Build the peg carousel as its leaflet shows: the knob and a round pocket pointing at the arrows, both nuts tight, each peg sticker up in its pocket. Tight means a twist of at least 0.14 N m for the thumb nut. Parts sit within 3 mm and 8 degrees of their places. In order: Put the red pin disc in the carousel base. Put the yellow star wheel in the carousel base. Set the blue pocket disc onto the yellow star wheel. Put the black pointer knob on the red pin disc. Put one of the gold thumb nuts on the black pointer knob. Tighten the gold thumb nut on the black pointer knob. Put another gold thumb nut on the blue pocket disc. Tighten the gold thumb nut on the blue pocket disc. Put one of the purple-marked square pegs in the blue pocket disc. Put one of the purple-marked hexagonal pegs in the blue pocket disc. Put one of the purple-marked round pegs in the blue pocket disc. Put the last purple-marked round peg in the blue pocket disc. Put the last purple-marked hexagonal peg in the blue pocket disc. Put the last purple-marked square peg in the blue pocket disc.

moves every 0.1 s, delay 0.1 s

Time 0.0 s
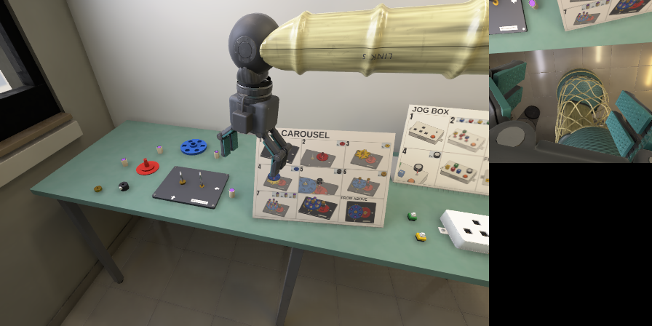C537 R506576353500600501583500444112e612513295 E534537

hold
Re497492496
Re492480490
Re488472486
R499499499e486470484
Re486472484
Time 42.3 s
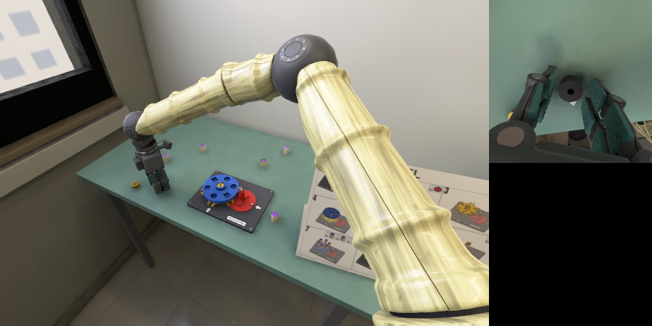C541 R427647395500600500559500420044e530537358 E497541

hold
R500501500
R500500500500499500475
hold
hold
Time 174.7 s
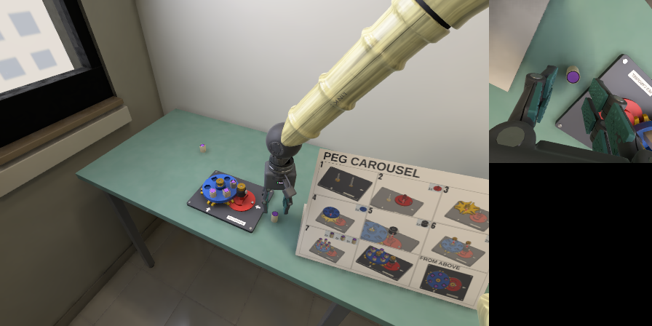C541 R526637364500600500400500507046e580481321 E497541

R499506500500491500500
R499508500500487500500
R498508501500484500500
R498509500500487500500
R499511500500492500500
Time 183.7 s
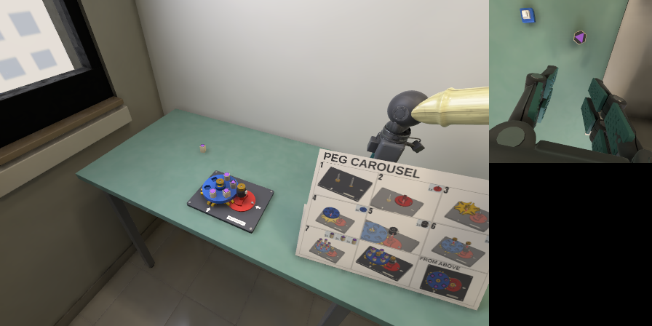C541 R608626377499600500462500408045e668526279 E497541

R534517486500493499500
R522517491500496498500
R510519496499498498500
R503515499
R500507500
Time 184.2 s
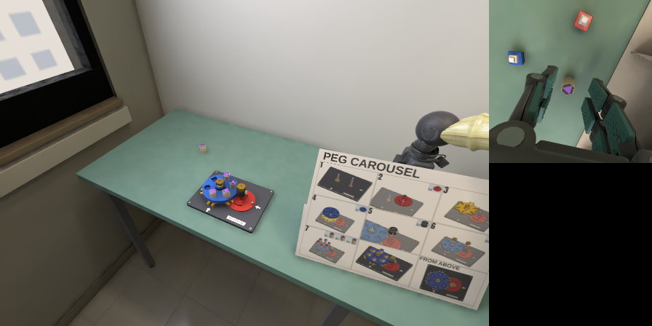C541 R621635372499600500470500404045e674534273 E497541

hold
hold
hold
hold
R500507500500500500490
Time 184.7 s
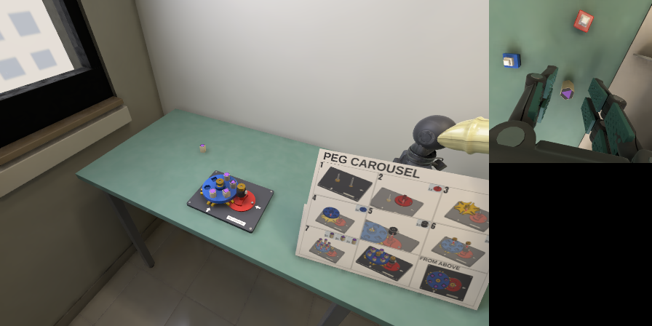C541 R622637372500600500471500404045e673534273 E497541

R500513500
R500515501
R500512500
R499508500
R499505499
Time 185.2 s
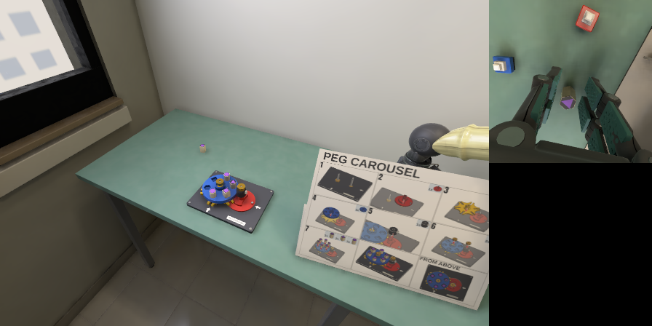C541 R622644372500600499471499404035e673536276 E497541

R500503500
hold
hold
R499499500501500500476
hold
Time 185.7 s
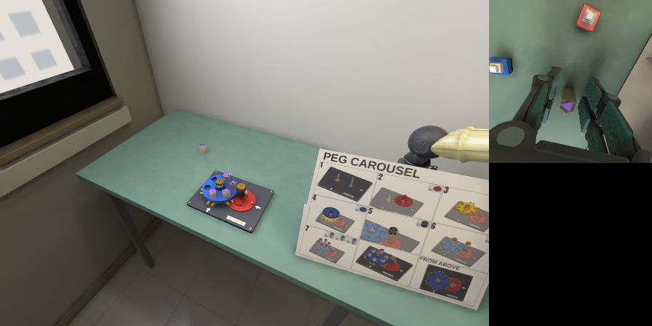C541 R622645372500600500471500404033e673536276 E497541

R499499499500500500500
hold
hold
hold
R500487500500500500490
R499476500
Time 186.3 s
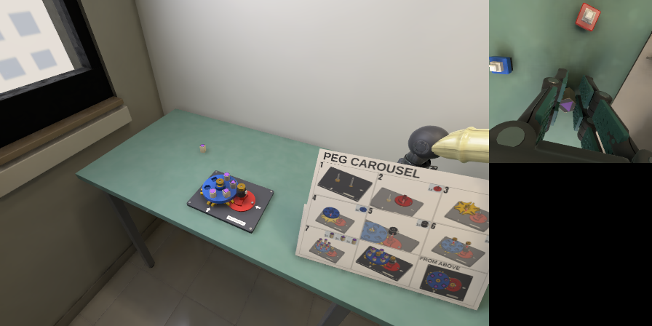C541 R622644372500600500471500404019e673536276 E497541

R494474501500503500500
R487478503500507500500
R476482507499511500500
R464484510499515500500
R453485514500520499500
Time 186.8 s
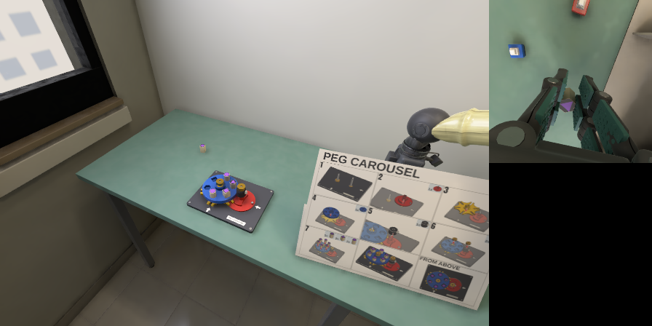C541 R612632375500600499456499410019e668526280 E497541

R445485516501524500500
R442486516501527500500
R442486516500530501500
R441487516500532501500
R440487516501534501500
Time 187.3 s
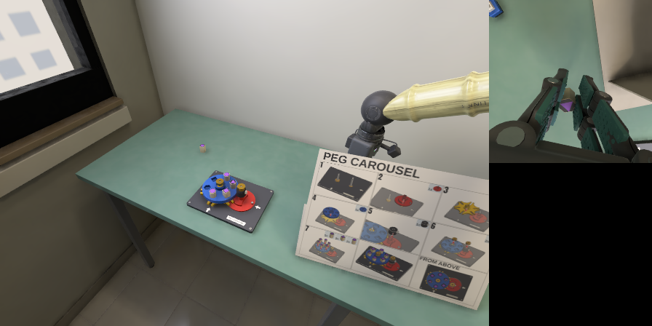C541 R582624384500600499417500444019e645508301 E497541

R440487514501535500500e444467531
R440487512501536500500e441468527
R439488509501536501500e440471523
R438490505501536501500
R438493501500537500500
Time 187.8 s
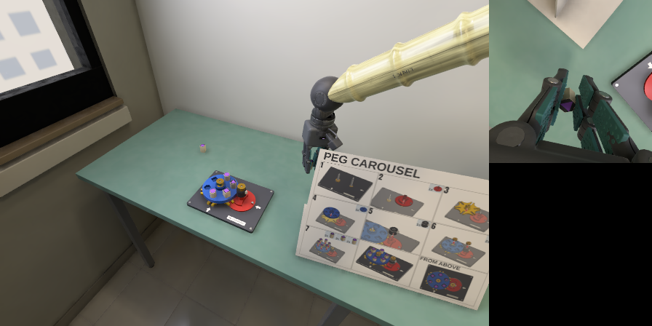C541 R549619389500600500400500508019e613491315 E497541

R438496499500537500500
R438498498501537500500
R438500498501536500500e430482507
R438501497500535501500e441492509
R437501498500534501500e455502512
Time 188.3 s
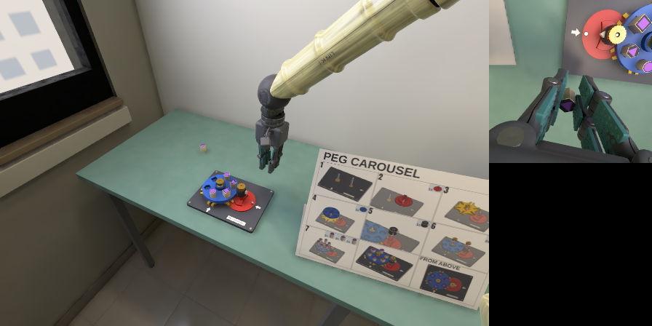C541 R515618388501600500428501569019e577482322 E497541

R439502498501532500500e463507515
R440503498501530500500e465510516
R438504498501529501500e465512515
R440505498500527501500e464514514
R447506498500522501500e467514512
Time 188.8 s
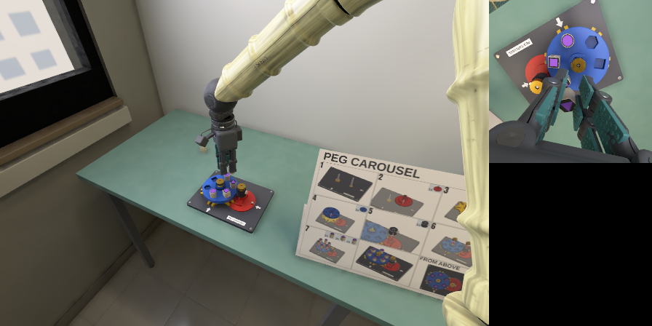C541 R482620387501600500476500597019e556487330 E497541

R457507498500517500500e468510508
R471511498500512500500
R483515500501509501500
R493520500
R499522500
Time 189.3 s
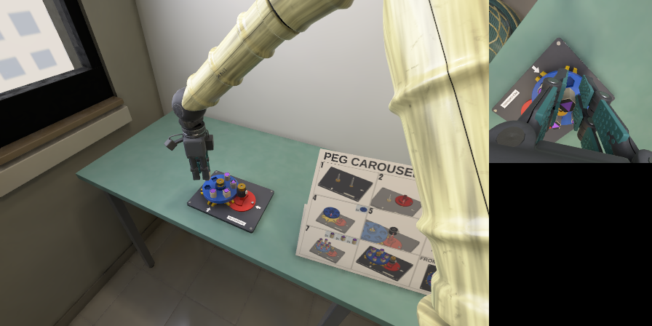C541 R467627387500600500497500600019e542492334 E497541

R500514500500500500500
R500504500
hold
hold
hold
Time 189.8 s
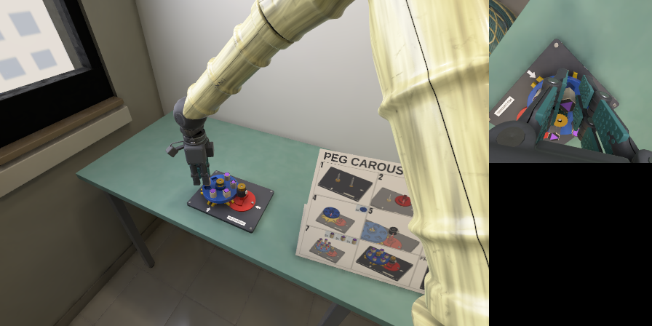C541 R467631387500600500497500600019e541494335 E497541

hold
R499500500
R499502500
R499503500
R500503499
R500503499500499500500
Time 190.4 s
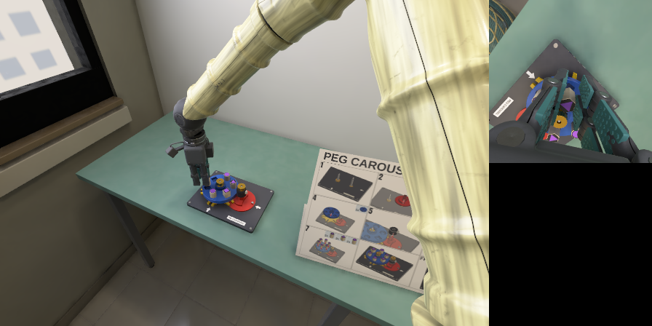C541 R467632387500600500497500600019e541494335 E497541

R500504500
R499505500
R500505500
R500504500
R500504500
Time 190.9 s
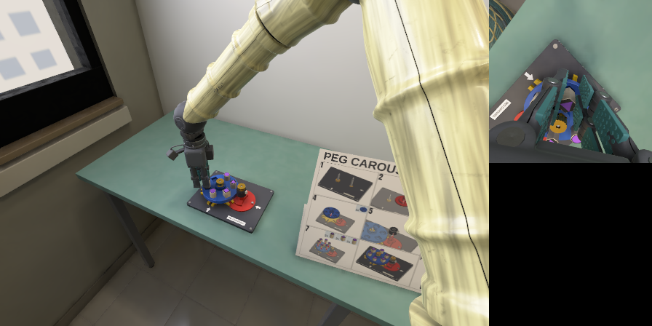C541 R467635387500600500496500600019e540496336 E497541

R500505500
R500505499
R500505499
R500505500
R500504500
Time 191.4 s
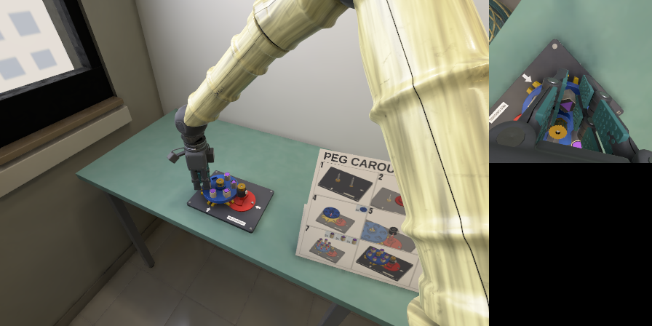C541 R467637386500600500496500600019e539497337 E497541

hold
R500500500
hold
hold
hold
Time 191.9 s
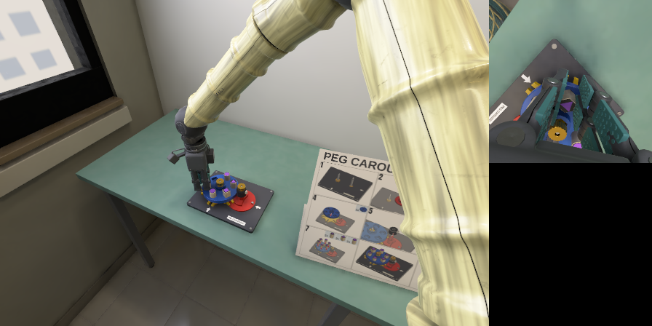C541 R467637387500600500496500600019e539497337 E497541

hold
hold
R500500500500500500510
R500500500500500500509
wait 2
R500496500
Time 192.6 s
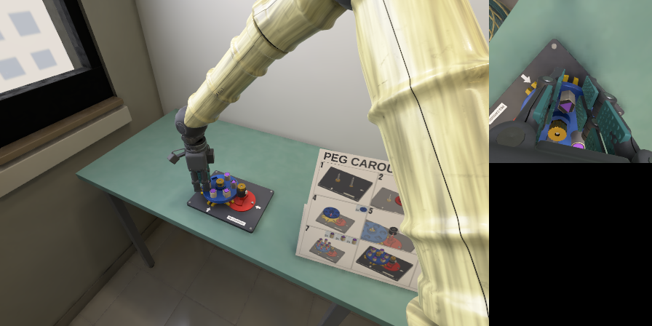C541 R467638387500600500496500600028e539497337 E497541

R500485500
R499475500500499501518
R499473503500497501500
R499478509500493500500
R497486522500489500500
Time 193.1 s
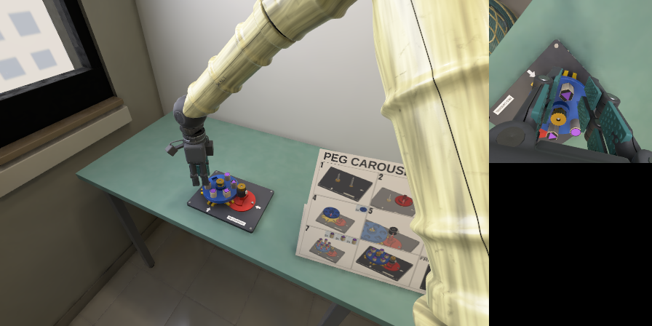C541 R467629387499600500494500600044e543494335 E497541

R495492535500484500500
R494498547500477500500
R493500556500471500500
R492501560500467500500
R492501561501465500500
